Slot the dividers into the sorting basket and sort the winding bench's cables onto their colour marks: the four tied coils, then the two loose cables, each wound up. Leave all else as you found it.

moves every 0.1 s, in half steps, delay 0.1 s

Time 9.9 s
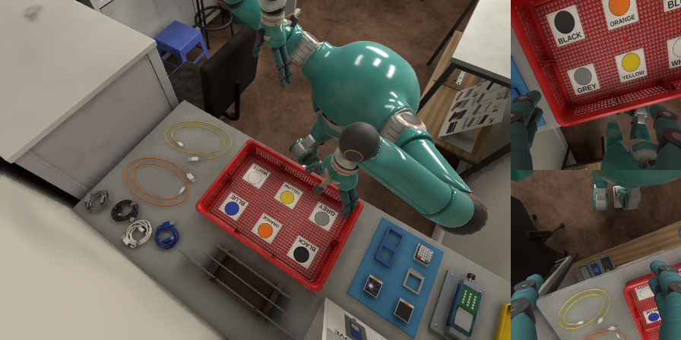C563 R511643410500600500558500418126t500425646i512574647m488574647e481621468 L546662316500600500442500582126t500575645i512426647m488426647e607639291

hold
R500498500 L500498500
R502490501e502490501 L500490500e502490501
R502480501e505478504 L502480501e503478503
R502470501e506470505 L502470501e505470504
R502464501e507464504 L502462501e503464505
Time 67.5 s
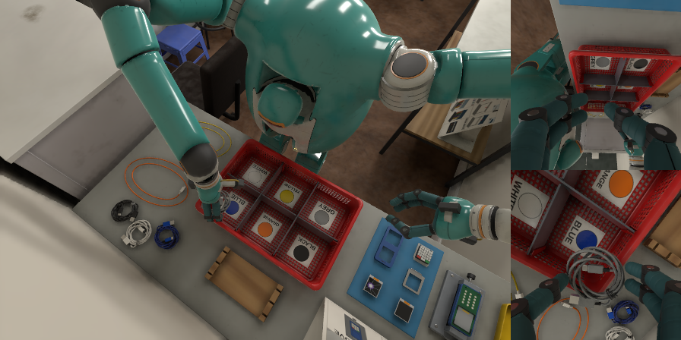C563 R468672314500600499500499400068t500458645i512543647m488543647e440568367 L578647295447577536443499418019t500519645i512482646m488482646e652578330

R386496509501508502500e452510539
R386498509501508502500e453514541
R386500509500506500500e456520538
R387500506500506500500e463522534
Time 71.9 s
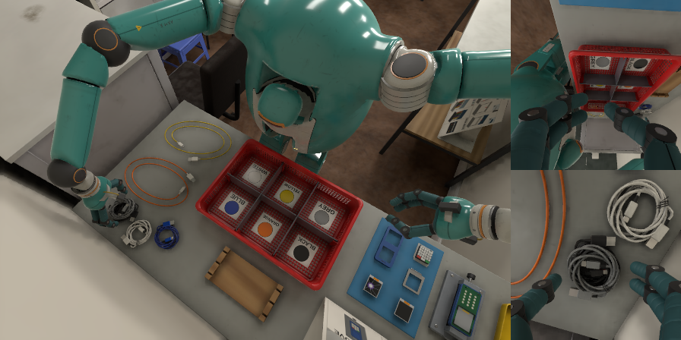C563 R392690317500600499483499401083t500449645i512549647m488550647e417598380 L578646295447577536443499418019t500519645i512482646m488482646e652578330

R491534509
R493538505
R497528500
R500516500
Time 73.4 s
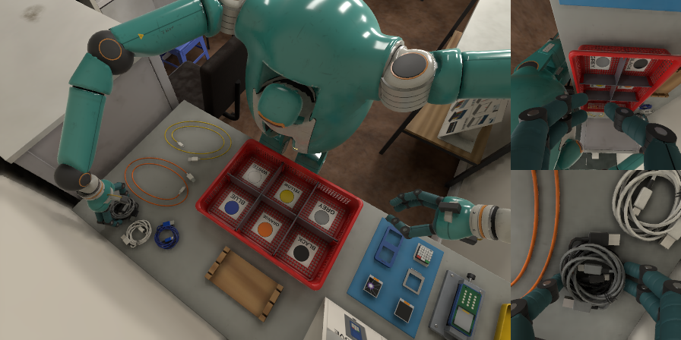C563 R391697318500600499483499401068t500455646i512541647m488539647e417604379 L578647295447577536443499418019t500519645i512482646m488482646e652578330

Rt500511499i500492499m500495499
Ri500491499m500494499
Ri500490499
Rt500509499i500489499
Rm500495500
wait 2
R500476503
R498446504
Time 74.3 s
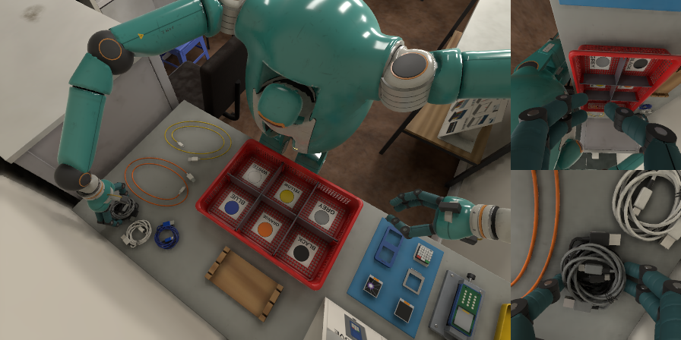C563 R391697318500600499483499401065t500457645i512540647m488538646e417604379 L578646295447577536443499418019t500519645i512482646m488482646e652578330

R497418500e498442514
R503412500e501440512
R522412497e505438514
R543422492500498500500e508440511
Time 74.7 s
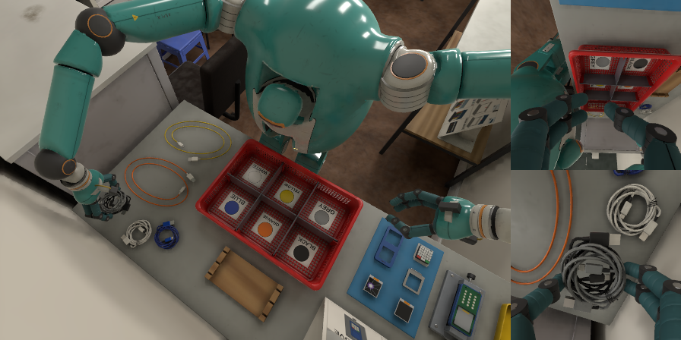C563 R392678318500600499483499401065t500457645i512540647m488538647e417590383 L578646295447577536443499418019t500519645i512482646m488482646e652578330

R567446484502494499500e513450501
R588476479502494499500e518464490
R602492475500494500500e523470481
R607494471500492500500e529474475
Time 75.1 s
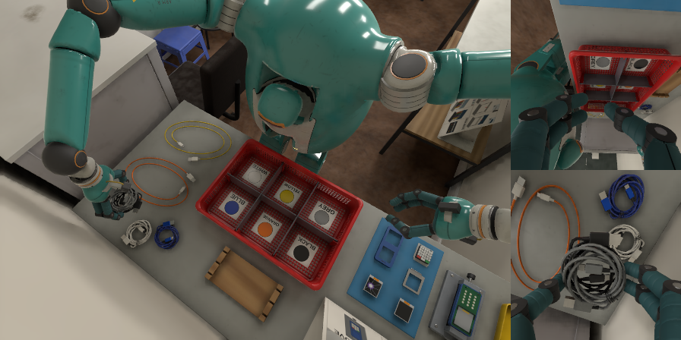C563 R407671315500600499486499401065t500457645i512540647m488538647e419582383 L578646295447577536443499418019t500519645i512482646m488482646e652578330

R609502475502492499500e531482468
R608504476500492497500e532484465
R607500471499492498500e538484464
R610504472500492500500e543490457
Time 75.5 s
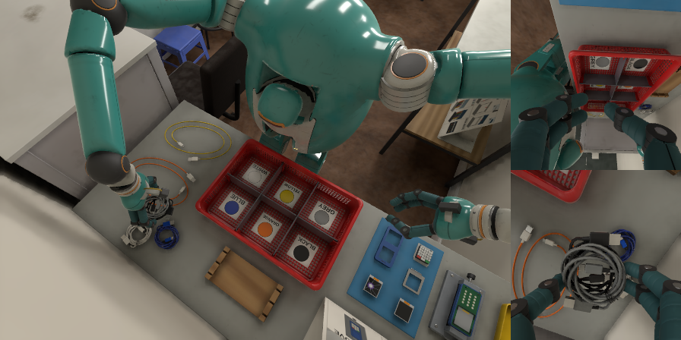C563 R433671308500600499493499400064t500457645i512540647m488538647e428577374 L578646295447577536443499418019t500519645i512482646m488482646e652578330

R610502472500492500500e546492458
R608502476499492498500e547494459
R608500476499492498500e550494460
R606498474499492498500e553498458
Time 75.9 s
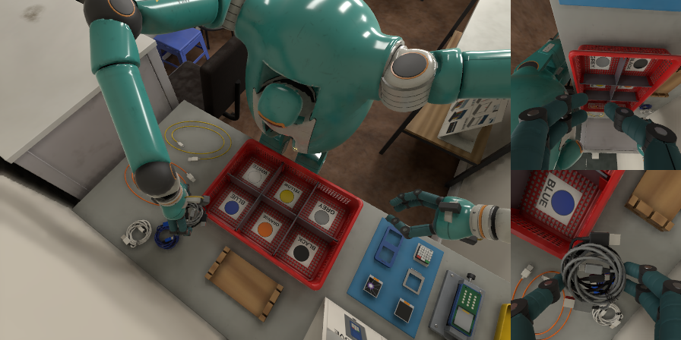C563 R457671302500600499499499400064t500457645i512540647m488538647e439575365 L578646295447577536443499418019t500519645i512482646m488482646e652578330

R606502474502492499500e558504457
R605500472500492500500e563506458
R605500472500494500500e566508461
R605502475499494498500e565512464
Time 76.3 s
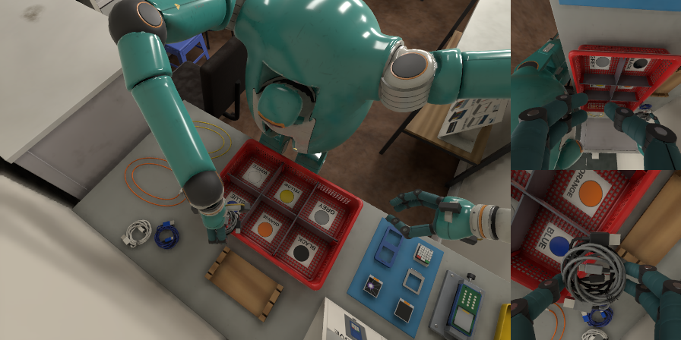C563 R477671297500600499504499400064t500457645i512540647m488538647e448575358 L578646295447577536443499418019t500519645i512482646m488482646e652578330

R606502477499492498500e569514466
R605498475500492500500e571514469
R605500475500492500500e577522470
R606504474500492500500e579528474
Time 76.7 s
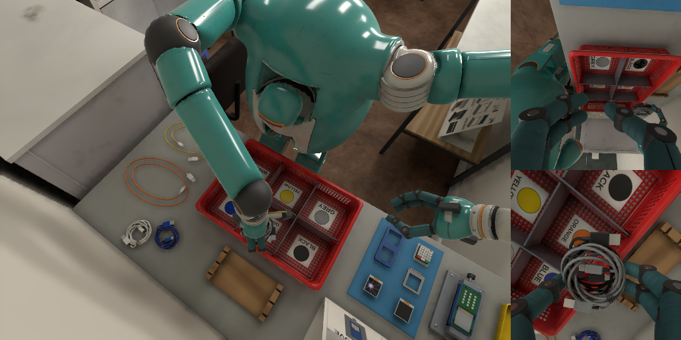C563 R500671292500600500510500400064t500457645i512540647m488538647e464578351 L578647295447577536443500418019t500519645i512482646m488482646e652578330

R603500472497492500500e581530480
R602508477499492498500e581540480
R593514479499494498500e580542485
R583532483500494500500
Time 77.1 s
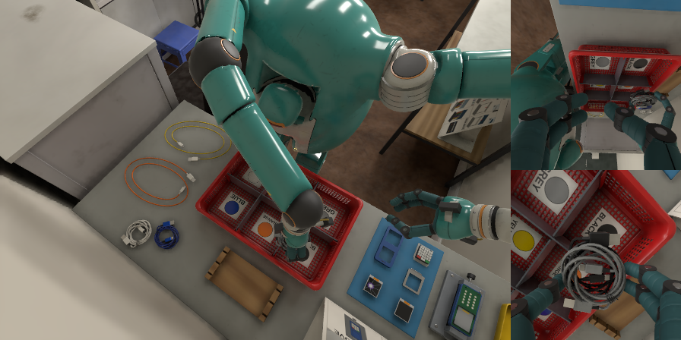C563 R524673286501600499516499401064t500457645i512540647m488538647e485588345 L578646295447577536443499418019t500519645i512482646m488482646e652578330

R552548488
R523560494
R505566497
R499562498
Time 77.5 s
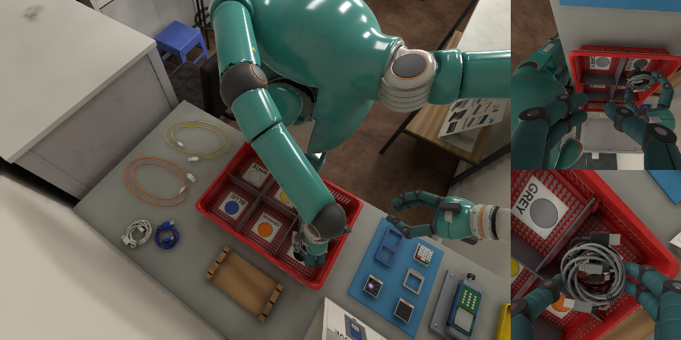C563 R531685284500600500517499401064t500457645i512540647m488538647e494600344 L578646295447577536443499418019t500519645i512482646m488482646e652578330

R500552500
R501542502
R500534500
R500530500
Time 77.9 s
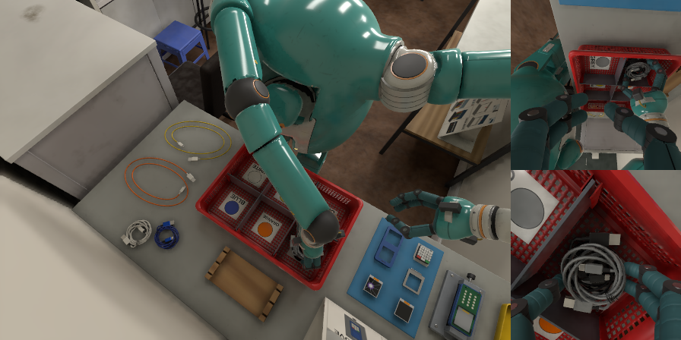C563 R531694284500600499517499401064t500457645i512540647m488538647e494606344 L578646295447577536443499418019t500519645i512482646m488482646e652578330

R500520500
hold
hold
R500500500
L500498500
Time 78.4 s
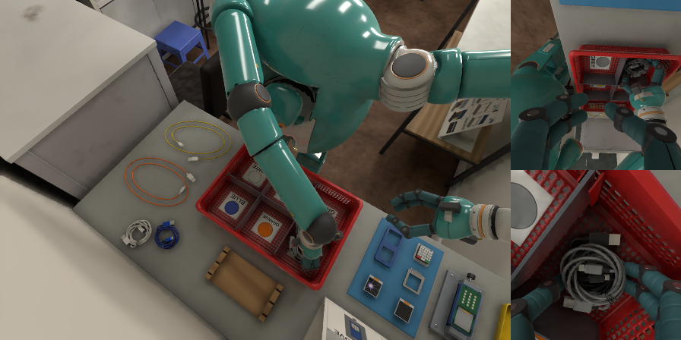C563 R531697284500600499517499402064t500457645i512540646m488537646e495610344 L578646295447577536443499418019t500519645i512482646m488482646e652578330

L500498500
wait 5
Rt500507500i500493500m500497500
Rt500502500i500498500m500499500
Rt500499500i500501500m500501500
Rt500498500i500502500m500502500
Rt500497500i500503500m500504500
Rt500496500i500505500m500506500
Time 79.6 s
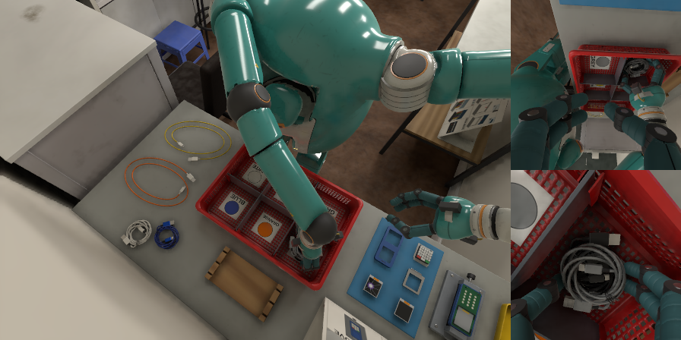C563 R531696284500600499517499401068t500455645i512542647m488539647e495609344 L578646295447577536443499418019t500519645i512482646m488482646e652578330

Rt500494500i500506500m500509500
Rt500497500m500509500
Rt500499500
Rm500503500
